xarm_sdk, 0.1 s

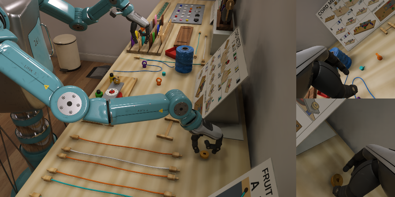R 652 -402 33, 0 0 -100, 97 -25 0, 24, tips 15 19 124, 15 74 126, 6 44 74. L 536 180 175, 0 0 -100, -95 30 0, 17, tips 15 -25 124, 15 -69 126, 7 -44 74. Base. Camera 376 -909 643, 14 79 -59, 98 -18 -1
right.set_servo_cartesian([652.4, -402.5, 32.7, -179.9, 0.2, 75.4])
right.set_gripper_position(216)
right.move_thumb(14.6, 19.4, 124.0)
right.move_index(14.9, 74.0, 125.7)
right.move_middle(6.0, 43.6, 73.8)
left.set_servo_cartesian([536.2, 180.3, 174.6, -179.9, -0.2, -107.4])
left.set_gripper_position(149)
left.move_thumb(15.2, -24.5, 124.3)
left.move_index(15.2, -68.9, 125.8)
left.move_middle(6.5, -43.8, 73.9)
base.move(0.0, 0.0, 0.0)

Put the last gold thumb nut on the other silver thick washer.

right.set_servo_cartesian([652.8, -402.7, 23.8, -179.9, 0.0, 78.1])
right.move_thumb(14.8, 19.5, 124.1)
right.move_index(15.5, 73.4, 125.7)
right.move_middle(5.8, 43.9, 73.8)
left.set_servo_cartesian([536.3, 180.3, 174.6, -179.9, -0.2, -107.4])
left.set_gripper_position(145)
left.move_thumb(15.5, -25.1, 124.3)
left.move_index(15.1, -68.7, 125.7)
left.move_middle(6.5, -43.9, 74.1)
